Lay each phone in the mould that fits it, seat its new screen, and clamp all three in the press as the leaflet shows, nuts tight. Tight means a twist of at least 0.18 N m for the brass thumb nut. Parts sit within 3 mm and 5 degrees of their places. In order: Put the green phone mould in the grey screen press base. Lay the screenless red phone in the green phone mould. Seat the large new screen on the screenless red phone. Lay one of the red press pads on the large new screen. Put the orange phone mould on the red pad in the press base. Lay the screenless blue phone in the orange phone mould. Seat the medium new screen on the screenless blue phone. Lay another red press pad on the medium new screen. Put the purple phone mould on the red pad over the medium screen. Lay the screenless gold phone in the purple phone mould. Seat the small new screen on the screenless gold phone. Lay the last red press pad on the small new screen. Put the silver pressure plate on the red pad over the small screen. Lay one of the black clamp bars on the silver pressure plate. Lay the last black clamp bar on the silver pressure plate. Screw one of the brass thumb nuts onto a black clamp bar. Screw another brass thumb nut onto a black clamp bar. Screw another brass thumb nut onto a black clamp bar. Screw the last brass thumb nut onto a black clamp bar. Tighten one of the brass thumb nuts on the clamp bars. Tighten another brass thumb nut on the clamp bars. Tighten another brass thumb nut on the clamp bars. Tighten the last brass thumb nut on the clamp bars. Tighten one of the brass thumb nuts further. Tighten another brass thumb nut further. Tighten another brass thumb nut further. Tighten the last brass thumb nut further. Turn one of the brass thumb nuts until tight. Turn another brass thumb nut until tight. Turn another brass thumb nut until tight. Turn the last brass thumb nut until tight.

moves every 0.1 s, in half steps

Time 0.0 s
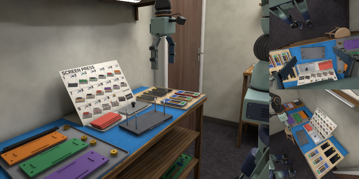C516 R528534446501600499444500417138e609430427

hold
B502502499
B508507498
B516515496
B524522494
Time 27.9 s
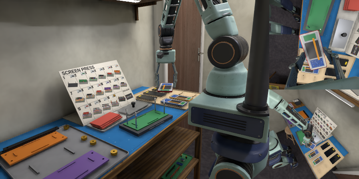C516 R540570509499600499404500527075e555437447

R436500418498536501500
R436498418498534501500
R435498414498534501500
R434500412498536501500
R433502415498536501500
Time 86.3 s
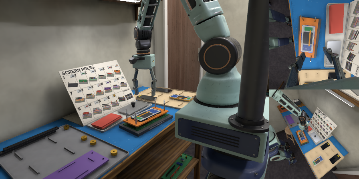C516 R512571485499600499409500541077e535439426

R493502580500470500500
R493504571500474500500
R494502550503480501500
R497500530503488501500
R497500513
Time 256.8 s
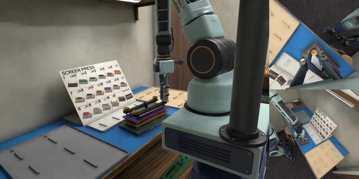C516 R533578482501600501518500402023e529441425

R501500497500618500500
R500500496500620500500e458514492
R501500497498618501500
R501502497497620499500
R501502497497620499500
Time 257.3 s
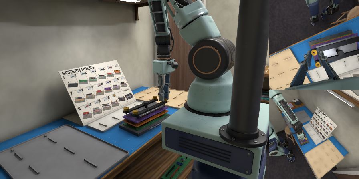C516 R534578484501600499420500441023e519445423

R501502497499618498500e451524491
R500502496500620500500
R500502496500620500500e447530493
R500502496498618501500
R500502496497620499500
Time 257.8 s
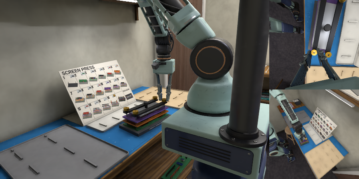C516 R535578484499600499412499547023e506451420

R499502498497620499500e446540496
R499502498497620499500
R499502498500618500500e450544494
R501502497500618500500
R499502498499620498500
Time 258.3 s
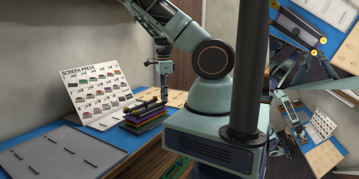C516 R536578482498600501504500600023e493462419

R499502498499620498500e459548498
R499502498500618500500
R499502498500620500500e464548500
R499502498500620500500
R499502498498620501500e471546501
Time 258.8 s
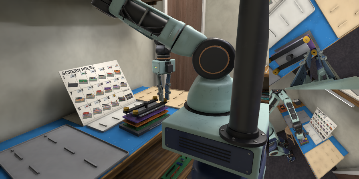C516 R535578480499600502591500540023e484474419

R499502498498620501500
R499502498500612500500
R499502498500570500500
R499502498498524501500
hold
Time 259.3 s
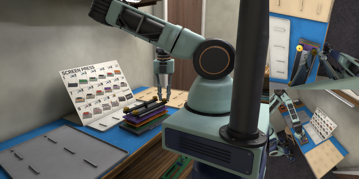C516 R534578480500600502597500476023e480481419

hold
R499502498500500500515
R499502498500500500513
hold
hold
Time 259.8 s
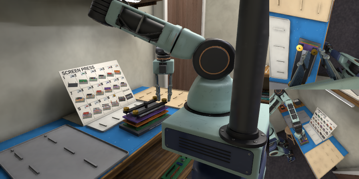C516 R533578480500600502597500476036e480481418

hold
hold
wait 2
R500500500499494498500
R500496500499464498500e504494498
R500490500500428500500
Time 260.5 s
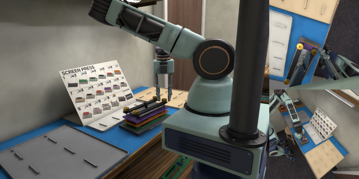C516 R534578480501600501599499487037e480480418

R500486500501402502500e518464496
R500486500500388500500
R493484495500384500500
R487480488500384500500
R485480483500382500500e529446472
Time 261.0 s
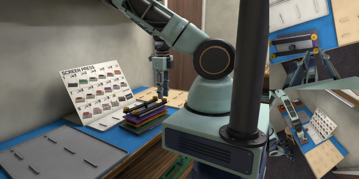C516 R534574479498600501564500577037e487467415

R482482482500384500500e530450471
R476490479500384500500e535448467
R469498469500384500500e538450463
R464500464500384500500e539450462
R464500464500384500500
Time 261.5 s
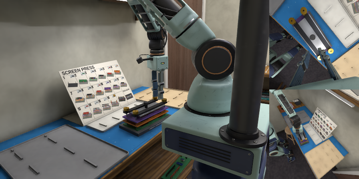C516 R526572473498600499450500587037e496453406

R464498464500382500500
R465498466500384500500
R465498466500384500500e549464478
R462498465500386500500
R461498463499386498500
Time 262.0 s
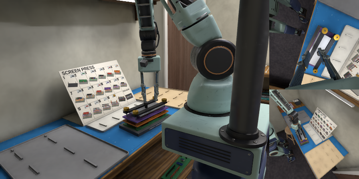C516 R515571465500600499400500495037e511442399

R461498463499384498500
R462500465498386501500
R463500467498386501500e536482500
R466502468500384500500e529486499
R467502470500382500500e525490501
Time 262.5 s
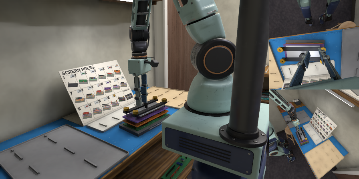C516 R504571456502600500448501414037e522436397

R470502471498384501500e524492504
R472502476498386501500e519494506
R479508481498384501500e513498512
R487516488500384500500e506500517
R494518492500384500500e503502519
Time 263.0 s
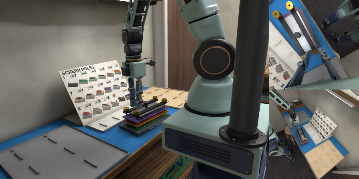C516 R498574448502600501561500421036e526435400

R496518491500382500500e503502519
R496518493498382501500e504502521
R501516497498388501500e506502521
R500514500500396500500e505502520
R500512500500412500464e504502516
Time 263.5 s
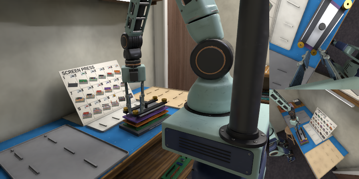C516 R499578446500600502599499512036e526436405

R499508498500448500500e503500510
R500502500e502500504
R502500499500498500500e500498500
hold
hold
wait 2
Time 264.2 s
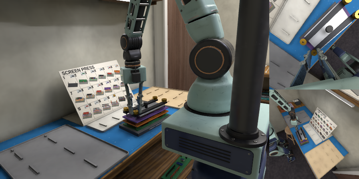C516 R499579446500600502596500527023e527436407

R504500500500552500500
R504500500500600500500
R505500502500620500500
R505500502500622500500e479504481
R504500500500624500500
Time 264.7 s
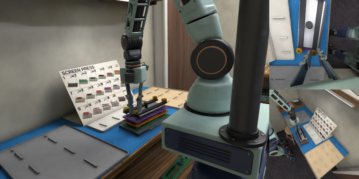C516 R498579446501600501592500460023e523437404

R506500499500624500500
R506500499500622500500e475506477
R506500499499622498500
R506500499499622498500
R505500497499622498500
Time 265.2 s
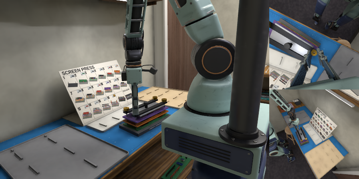C516 R497579448501600500493500400023e518438398

R505500497499624498500e464514469
R505500497499624498500
R505500497499622498500
R505500497497622499500e456524466
R504500498497622499500
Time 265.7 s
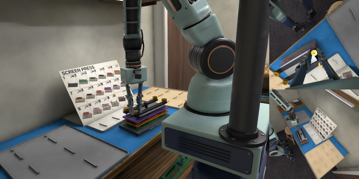C516 R498579449500600499407499464023e508442390

R504500498499622498500
R504500498499622498500e451536460
R504500498499622498500
R504500498499622498500
R502500499499624498500e450548463
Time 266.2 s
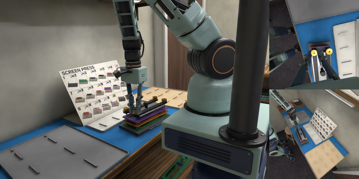C516 R500579449498600499420499559023e497451381

R502500499499622498500
R502500499499622498500e454552467
R503500501499624498500
R503500501499622498500e458554474
R503500501499622498500
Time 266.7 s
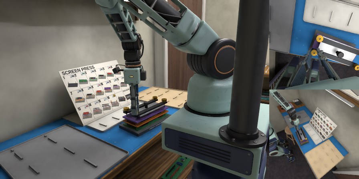C516 R500579447498600500530500596023e485464373

R503500501499622498500
R504500503499622498500e468550480
R504500503501614497500
R504500503501572497500
R504500503502528499500
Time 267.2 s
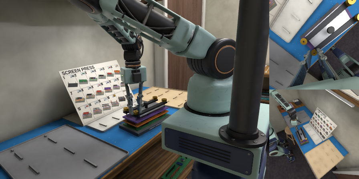C516 R499579446499600501595500530023e479475370

hold
hold
R500500500500500500500
hold
hold
hold
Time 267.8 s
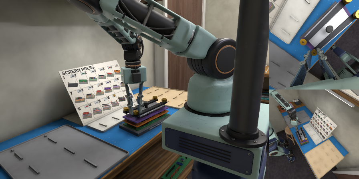C516 R499579446499600501596500527023e479475369

R501500502500500500515
R500500500500500500514
hold
R500500500
R500500500500498500500
